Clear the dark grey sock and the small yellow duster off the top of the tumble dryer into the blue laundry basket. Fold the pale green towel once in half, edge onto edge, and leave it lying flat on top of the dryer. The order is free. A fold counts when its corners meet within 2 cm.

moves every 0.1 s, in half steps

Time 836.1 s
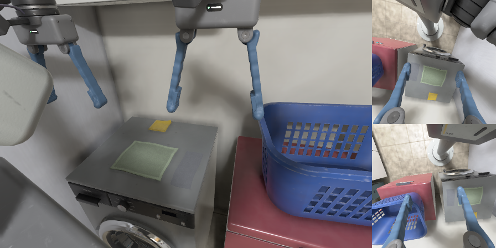C532 R509538323500600500403500525124e565501268 L435544350500600500403500525124e360510369

hold
R498508506500504500500 L501508513
R496522519500510500493 L504520532503500500493
R493542537500520500500 L508540562506498499500
R491560555500530500494 L512556590508496499490
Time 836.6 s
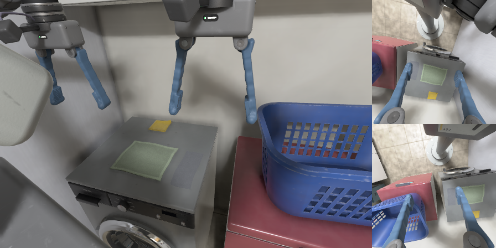C532 R509542326500600500405500532113e566503270 L435547355500600501403500525114e359512370

R490574566500538500500 L515570611511496498500
R487584574500542500495 L514576622514496498495
R487588577500544500500 L515580628514496498500
R486590578502544501495 L516580629514496498495
R488590580502544501500 L516582629514496498500
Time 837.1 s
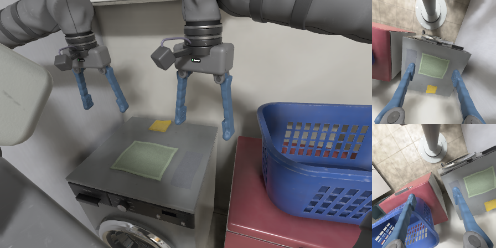C532 R506558341500600500418500558102e565510283 L438562380501600509402499522103e358521375

R488590580502544501496 L516582629515496496495
R488590580500544500500 L515582631515496496500
R486590578501544498495 L515580631517496497495
R488590580501544498500 L515580631517494497500
R488588580503546500495 L515580631517494497496
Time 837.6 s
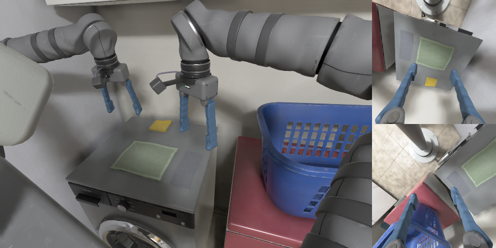C532 R504575355500600499437501578094e562520297 L441577403502598517402499520093e359529380

R488590580502546501500 L516580629515496496500
R486590578502544501495 L518582630514496498495
R486590578502544501500 L518580630514496498500
R486590578503544500495 L517580632515496496495
R488590580503544500500 L515580631515496496500e531532525
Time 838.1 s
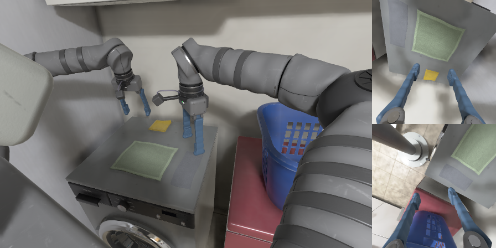C532 R501594372500600499467501594079e557531309 L445594431503596526401499516079e363536385

R488590580503544500495 L515580631515496496495
R488590580501546498500 L516580629515496496500
R488590580503546500495e456570552 L518580630515496496496
R485590580503544500500 L518582630517496497500
R486590578502544501495 L518580630517496497495
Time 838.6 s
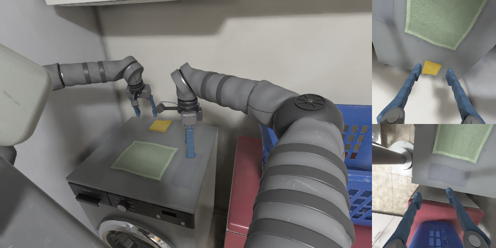C532 R498610386500600499495501600069e548544320 L447609454504594534401499514071e372544391

R486590578502544501500 L518580630517494497500
R487590577501546498496 L518580630515494496495
R488594572501544498500 L517584625515496496500
R490600566503542500500 L516588619515496496500
R492604553503534500500 L515598604514498498500
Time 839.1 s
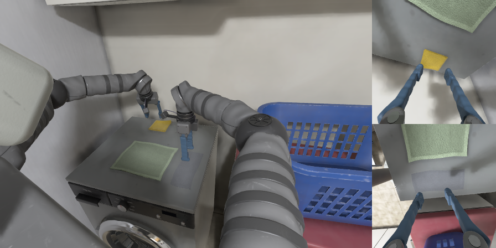C532 R496631402500600499528501596060e534557328 L450627481504590543401499510061e386554396

R494606543 L513606582511498498500
R496598527 L510606556
R498584516 L506594533
R499558509 L504570518
R499532504
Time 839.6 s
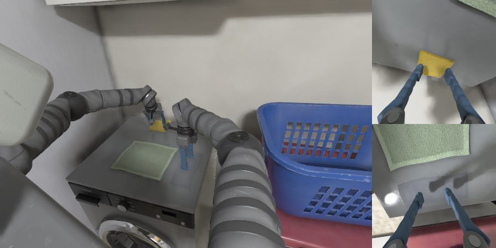C532 R495648407500600500534500594060e526569331 L452646491504589546400499510061e398567398

hold
hold
L500500500
hold
R500502500
R500506500 L502504501
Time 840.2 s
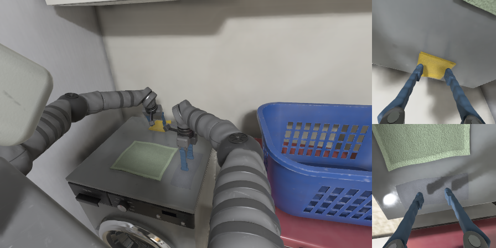C532 R495649407500600500534500594060e526570331 L452647491504588547400500510061e398569398

R500510500 L504506501
R499512502 L506510499
R499514502 L506510499
R499514502 L504510498
R500514503 L503510500
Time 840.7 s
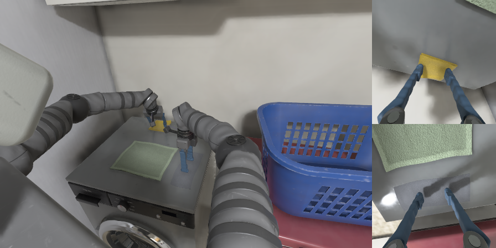C532 R495652407500600500534500594060e525572331 L453649491504588547400500510061e399570397

R502514501 L503512500
R500514500 L500514500
R500514500 L500516500
R500514500 L500514500
R500514500 L500514500
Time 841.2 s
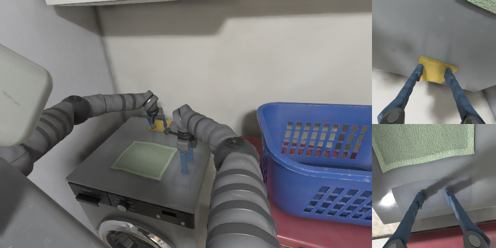C532 R495654408500600500534500594060e524573331 L453651491504588547400500510061e400571397

R500500500 L500498500
hold
hold
hold
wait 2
R500504500 L502508501
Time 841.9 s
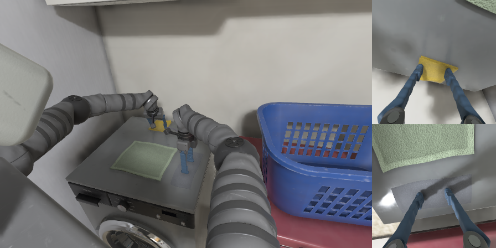C532 R495654408500600500534500594060e524573331 L453651491504588547400500510061e400571397

R501508498500500500490 L502514501500500500490
R502508501500500500490 L499514502500500500490
R502508504500500500490 L494510501500500500490
R503510507 L492510501
R503510510 L490510500500500500490
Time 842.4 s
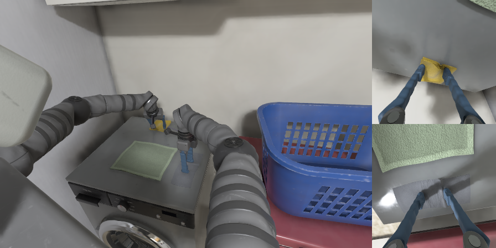C532 R495654408500600500534500594054e524573331 L453652491504588547400500509051e400572397

R505510511500500500490 L487510501500500500490
R505510511500500500490 L487510501500498500490
R505510511500500500490 L484510501
R505512511500500500490 L488512499499500502490
R503510507500500500490 L490512500499500502490
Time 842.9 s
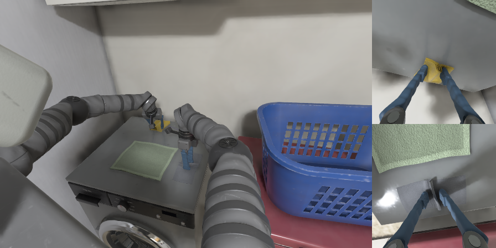C532 R496654410500600500534500594030e521574332 L451652491504588547400500509036e398572397

R502510504500500500490 L496510499499500502490
R502508501500500500494 L496510499497500500490
R500508500500500500490 L498510499498500499490
R500508500500500500492 L498508499500500500490
R500506500500500500495 L498508499500500500493
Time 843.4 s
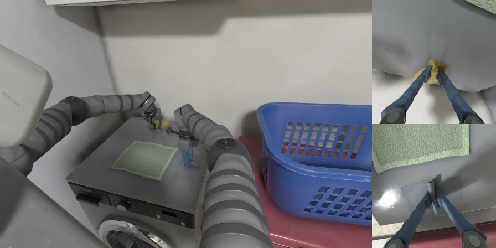C532 R496655410500600500534500594006e520574332 L450652491505588547400500509012e398572397

L498508499499500502494
hold
hold
hold
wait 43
R500494500 L500496497
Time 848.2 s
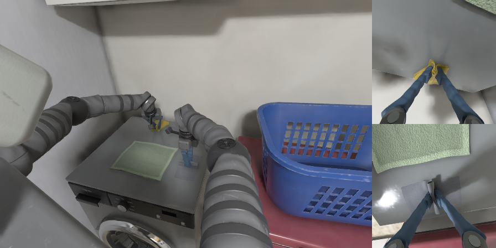C532 R496655410500600500534500594002e520574332 L450652491504588547400500509006e398572397

R500476497 L498478496
R500448493 L499450492
R500416486 L498416486
R502404480 L495402479
R502406477 L493406478
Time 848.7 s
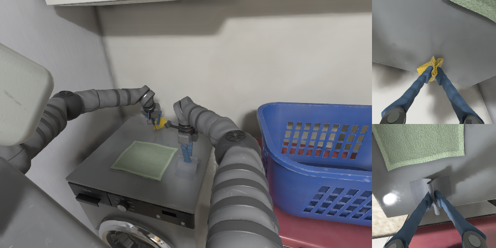C532 R496644409500600501534499594002e526567331 L450642489504588547400500509006e393565397

R501430478 L492430480
R500458486
R500482493498500499500 L497484493
hold
hold
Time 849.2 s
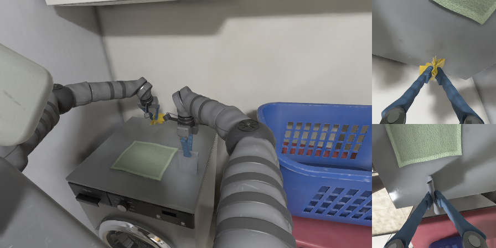C532 R496635406500600500534500594002e530561330 L449633487504588547400500509006e389560397

hold
hold
R500500500
hold
hold
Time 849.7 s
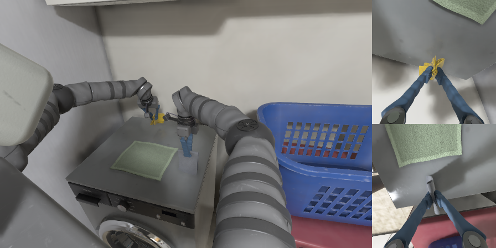C532 R496635406500600500534500594002e530561330 L449633487504588546400500509006e389560397

hold
hold
hold
hold
hold
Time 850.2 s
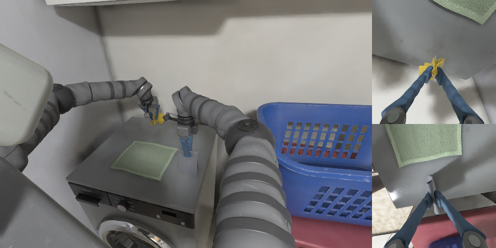C532 R496635406500600500534500594002e530561330 L449633487504588546400500509006e389560397

R512482496503500500500
R527460492505500496500
R550428489509500494500
R562406485510498493500
R574390482511498491500
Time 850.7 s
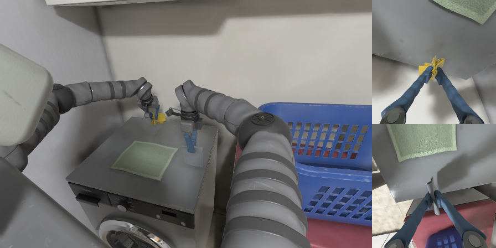C532 R502626405503600504534495594002e537555327 L449633487504588546400500509006e389560397

R578384479513498489500
R581380479513498489500e562426453
R583380480513498489500
R583378480513498489500
R584378479513498489500
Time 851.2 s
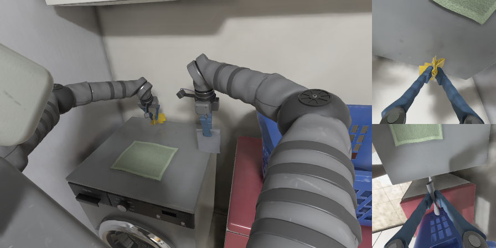C532 R518603401510599514531484594002e550540317 L449633487504588546400500509006e389560397

R584380479513500489500
R587384478513500489500
R592386477513500489500
R598390476514498488500
R602396474514498488500
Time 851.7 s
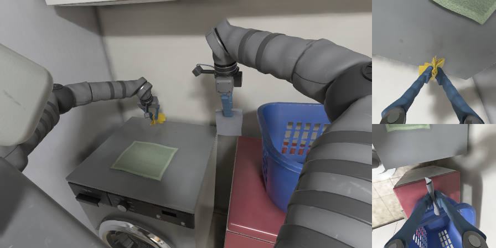C532 R536580397517596523529473592002e558526305 L449633487504588546400500509006e389560397

R608406471514498488500
R617418470514498488500
R625434469513498489500
R632460466513498489500
R636486467513500489500e564518427
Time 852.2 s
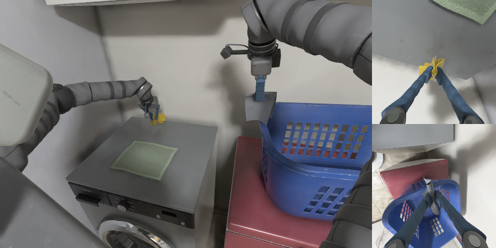C532 R559564391524592532525462589002e567520291 L449633487504588546400500509006e389560397

R632524466514500488500e570540429
R625554469514500488500
R611582471509498491500
R597602473502500497500
R582618477496500502500
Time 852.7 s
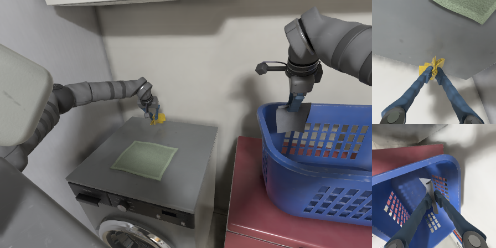C532 R583574385529587539522454586002e580530278 L449633487504588547400500509006e389560397

R571626479492500504500
R562632482491500506500
R556636483490500507500
R550640484490500507500
R548640485490500507500
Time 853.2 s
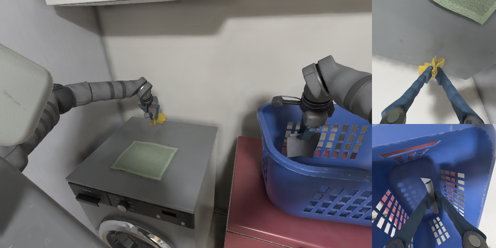C532 R596600381525591533524461589002e586543276 L449633487504588546400500509006e389560397

R545636485491500506500
R542630486493500507540
R535612488494500505540
R529590491494500505540
R516556494496500502540
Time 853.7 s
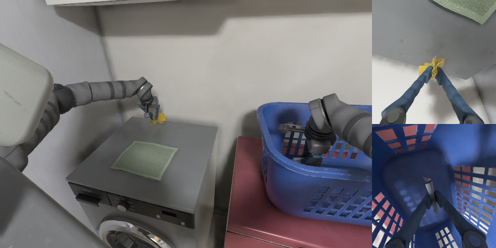C532 R604625379521594528525467591004e587556277 L449633487504588546400500509006e389560397

R510528497497500500540
R503510500500500500534
hold
hold
hold
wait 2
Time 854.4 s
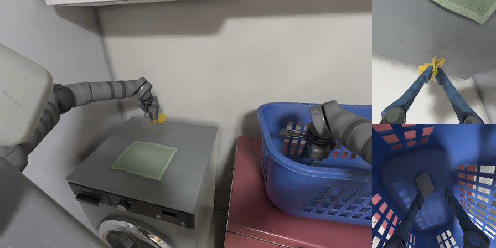C532 R605628379521594527526468591059e587557278 L449633487504588546400500509006e389560397

R491478499501500498503 L506490482495494497500
R483452500502500497507 L513480460487488494500
R467416501505500496500 L523466433478482489500
R457390502506500495505 L531456412472476485500
R449372503509500494500 L536450398467472484500
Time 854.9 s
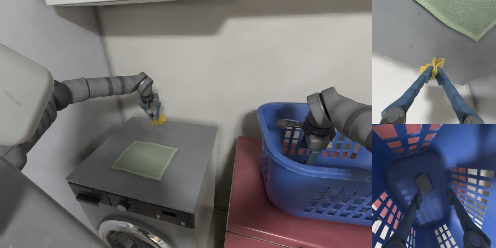C532 R600615379523593530525465590070e587552276 L452628476506593537400507499006e388557397

R444362502509500494505 L539446390464468482500
R440362502509500494500 L538444387461468482500
R434364503507500493504 L539444386461468482500
R422372503509500494500 L539442386461468482500
R412382504508500499504 L540444384461468482500
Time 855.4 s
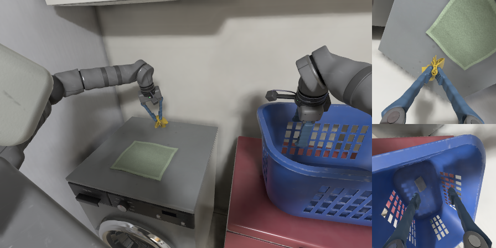C532 R589591379527590536523458588079e585538274 L459618456511598517404515477006e385550395

R402402504507500515500 L542442385461468482500
R394420504505500531503 L542442385461468482500
R384442504503498544500 L541442387461468482500
R380460503504498550504 L541442387461468482500
R374478504505498552500 L541442387461468482500
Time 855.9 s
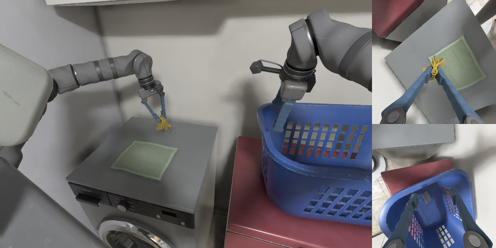C532 R568575380510591539531460586090e583533275 L468607434522598496414517452006e382548394

R374490504505500552503 L541442387461468482500
R372500505505498552500 L541442387459468481500
R372504505505498552504 L541442387461468479490
R370510504505498552500 L540440388462468481500
R373514503505498552503 L540440388462470481500
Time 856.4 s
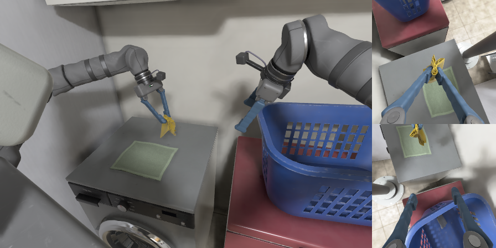C532 R540575381475587542544471585099e584541278 L477594409539589477431512429006e376550393

R373518503505500552500 L540440391462470481500
R376522503505500552504 L540442396464470482500
R376526503506500553500 L533452408467474484500
R377530504506498553503 L526460428474480489500
R379534505506498553500 L518476454481488492500
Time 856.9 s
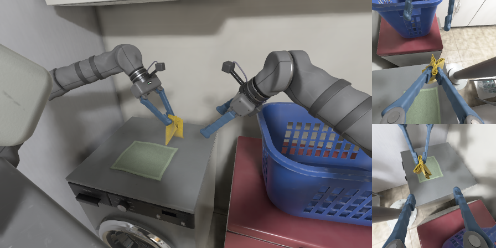C532 R515580381446571545551486585107e586557281 L484584391553578467445501416005e371554392

R381540506505498552503
R386544512504498550500
R390548520503498544500 L500498497498498499500
R398552530502500531500 L500500500
R406554536
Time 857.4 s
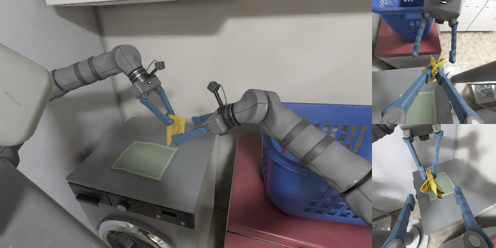C532 R493589385428552545553499585110e583576286 L485583389554577466447500415005e371555392

R419550538
R434542534
R458528524502500501500
R478516514
hold
